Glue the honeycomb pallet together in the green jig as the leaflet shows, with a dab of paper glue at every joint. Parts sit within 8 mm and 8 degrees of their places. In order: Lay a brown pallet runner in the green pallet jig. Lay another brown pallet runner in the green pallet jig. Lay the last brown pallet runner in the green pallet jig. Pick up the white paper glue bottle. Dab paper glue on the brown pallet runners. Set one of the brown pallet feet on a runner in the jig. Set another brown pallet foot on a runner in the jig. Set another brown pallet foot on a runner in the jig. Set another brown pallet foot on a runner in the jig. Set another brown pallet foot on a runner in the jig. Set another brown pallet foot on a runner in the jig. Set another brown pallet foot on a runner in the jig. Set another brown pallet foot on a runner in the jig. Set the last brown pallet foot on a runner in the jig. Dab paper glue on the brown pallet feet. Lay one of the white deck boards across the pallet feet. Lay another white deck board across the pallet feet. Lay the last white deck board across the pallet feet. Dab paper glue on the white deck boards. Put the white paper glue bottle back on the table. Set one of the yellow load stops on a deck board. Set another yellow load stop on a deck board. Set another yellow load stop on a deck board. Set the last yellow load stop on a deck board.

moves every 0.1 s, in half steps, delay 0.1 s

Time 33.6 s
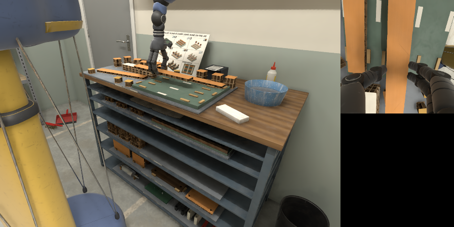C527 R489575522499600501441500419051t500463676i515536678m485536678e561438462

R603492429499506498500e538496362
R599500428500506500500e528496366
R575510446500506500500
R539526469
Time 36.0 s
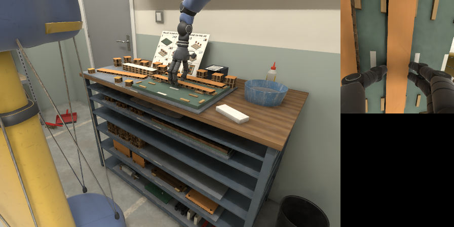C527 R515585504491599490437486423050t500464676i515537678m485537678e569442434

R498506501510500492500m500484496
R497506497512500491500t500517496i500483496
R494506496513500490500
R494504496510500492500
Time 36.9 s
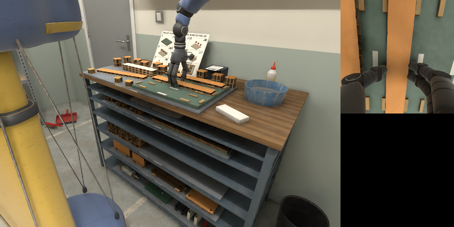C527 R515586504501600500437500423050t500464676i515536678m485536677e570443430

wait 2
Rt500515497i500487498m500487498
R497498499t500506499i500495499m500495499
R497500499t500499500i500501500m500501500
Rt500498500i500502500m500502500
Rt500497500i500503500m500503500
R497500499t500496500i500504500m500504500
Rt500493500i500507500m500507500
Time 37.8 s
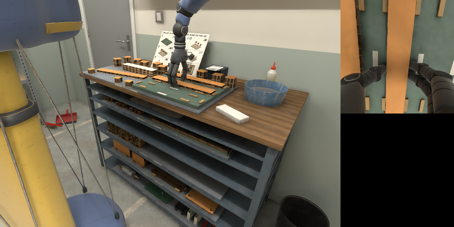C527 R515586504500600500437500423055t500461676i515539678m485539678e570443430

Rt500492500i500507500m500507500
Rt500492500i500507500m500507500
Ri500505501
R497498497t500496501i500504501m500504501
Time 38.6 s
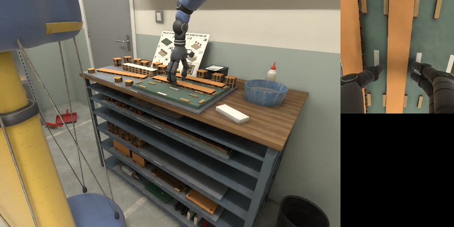C527 R515582505500600500437500423066t500456677i515544678m485544678e570442429

R407464563500494500500i500502500m500502500
R394482570500494500500e470490626
R389492572498492501500i500502500
R389494572500492500500
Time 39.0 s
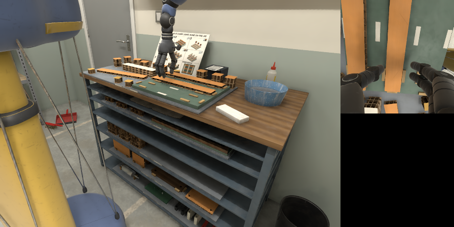C527 R496576517500600501440500420066t500455677i515543678m485544678e566440448

R390496570500494500500
R392496569500494500500e443508622
R392496569500494500500e434506621
R391496572500492500500e433506613
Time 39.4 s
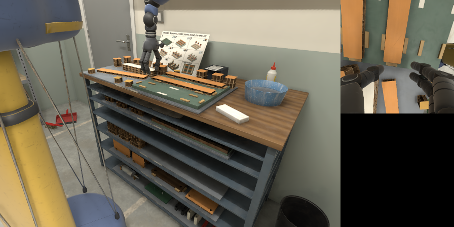C527 R473576532500600500444500417067t500455677i515543678m485544678e555441476

R389496572500492500500e425510609
R391498572500494500500e424508601
R393498571502494499500
R391496572503492501500
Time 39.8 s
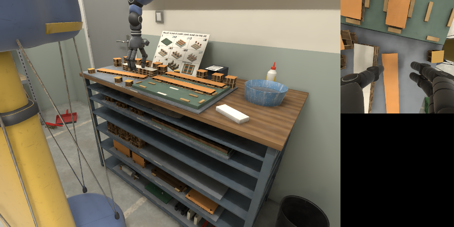C527 R450576548500600499448500415067t500455677i515543678m485544678e538442501

R392496569503492501500
R391496572502494499500e406506583
R392500569500494500500e404508577
R396500567500494500500e406512567
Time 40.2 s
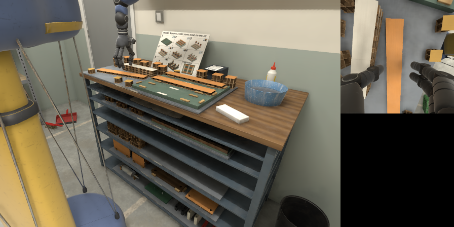C527 R428576563500600500452500412067t500455677i515543678m485544678e519444519

R426510547e433520544
R460520524503498501500e465522520
R490524506503498501500e493520503
R500512500e498508501
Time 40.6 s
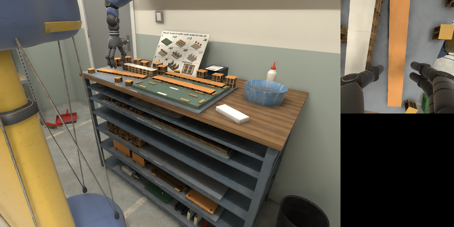C527 R415579571500600499455499411067t500455677i515543678m485544678e504447530

Re500504500
hold
hold
hold
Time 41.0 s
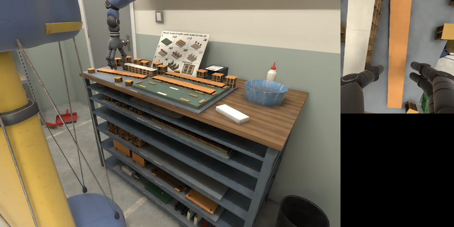C527 R415580571500600500455500411067t500455677i515543678m485544678e503448530

R496510500
R496522500
R496536500
R496544500
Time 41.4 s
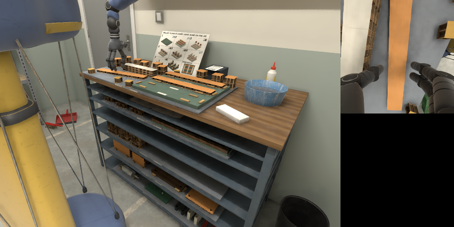C527 R414584572500600500455500411067t500455677i515543678m485544678e503450530

R496538500
R497524499502498499500
R497512497
hold
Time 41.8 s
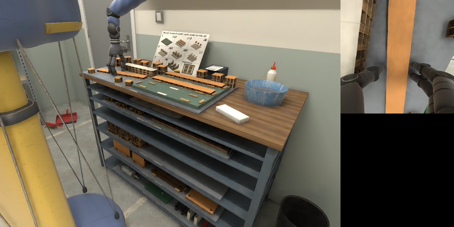C527 R414591572500600500456500410067t500455677i515543678m485544678e501455530

Rt500504500i500496500m500496500
Rt500505500i500495500m500495500
Rt500505500
Rt500505500i500495500m500495500
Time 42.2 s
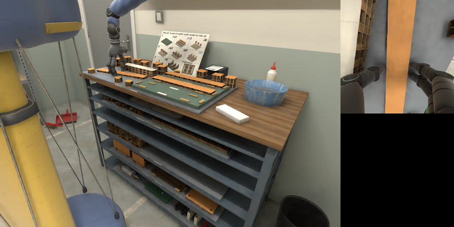C527 R414591572500600500456500410062t500457677i515541678m485541678e501455530

Rt500505500i500495500m500495500
Rt500506500i500495500m500495500
Rt500502500i500500501m500500501
R499496498t500512497i500492498m500492498
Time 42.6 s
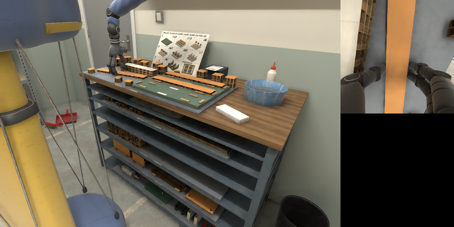C527 R414591572500600501456501410054t500460677i515537678m485536678e501455530

R499480498t500523493i500484496m500484496
R501458493t500525492i500481495m500481495
R523440467500502500500t500518495i500486497m500486497
R550438437500506500500t500517496e568456460
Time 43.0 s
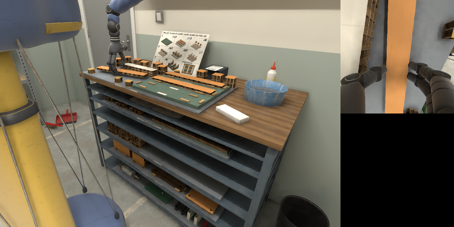C527 R415586571500600501456501410050t500463676i515536678m485536678e502453530

R572452415500506500500t500516496
R582472403498506501500i500487497
R587486399497508499500t500516496m500487497
R585490399497508499500e590490419
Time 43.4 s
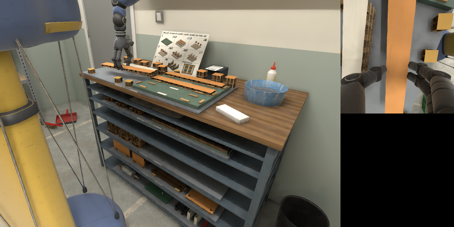C527 R431578553500600501452501412050t500463676i515536678m485536678e519446519

R583492400497506499500
R582494398497506499500
R584494398497508499500
R582492398498508501500e584492387
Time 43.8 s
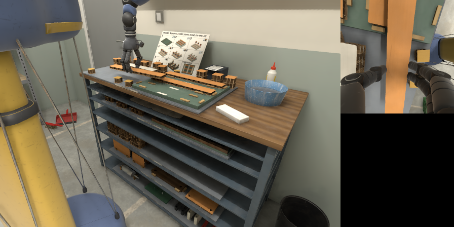C527 R449576533500600501447501415051t500463676i515536678m485536678e538444501

R585492399498506501500e582490377
R585492399500506500500e577490368
R583492400499506498500
R583492400497508499500
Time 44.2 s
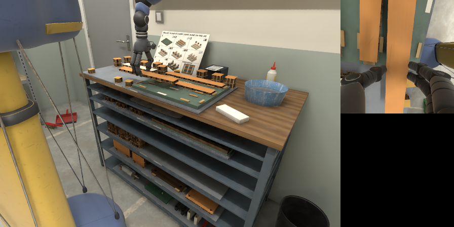C527 R467575512499600501443501418051t500463676i515536678m485536678e555443476

R582492403497508499500
R580494404500508500500e546494335
R576496405500506500500
R574500410499506498500
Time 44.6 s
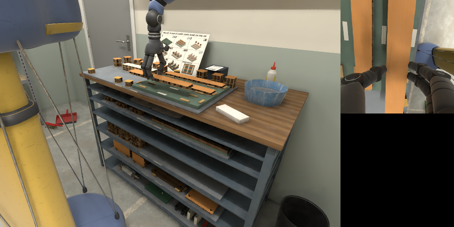C527 R485574492499600501439500421051t500463676i515536678m485536678e567442444

R550514437
R525528471
R505528496
R496514501
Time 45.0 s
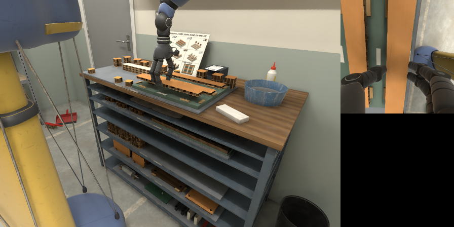C527 R495578481500600500437500422051t500463676i515536678m485536678e571443422

R496502500
hold
hold
hold
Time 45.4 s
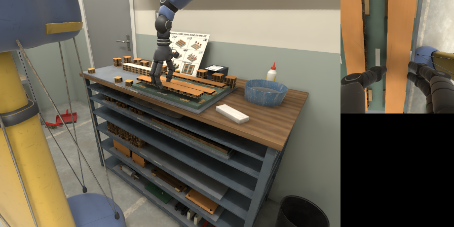C527 R495580481500600500437500422051t500463676i515536678m485536678e571444422

R496506501492502512500
R493514505485502523500
R496516506487500520500
R498514501493500509500
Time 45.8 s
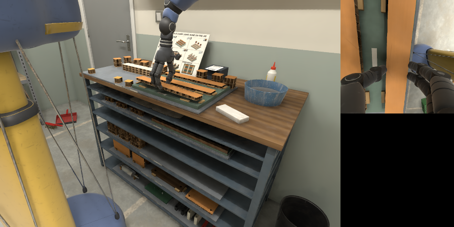C527 R494582481491599494437489423051t500463676i515536678m485536678e571444422

R501508497
R501502493
R503500492
R503502492499500498500
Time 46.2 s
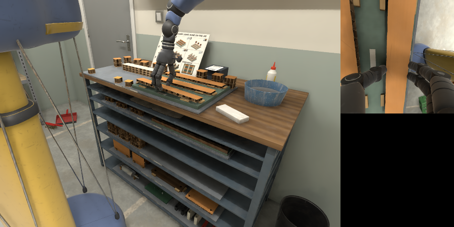C527 R495584481489599491437486423051t500463676i515536678m485536678e571445422

R501506497497498497500
R502510499496498495500
R503508501
R503504503500500496500t500514497i500486497m500486497
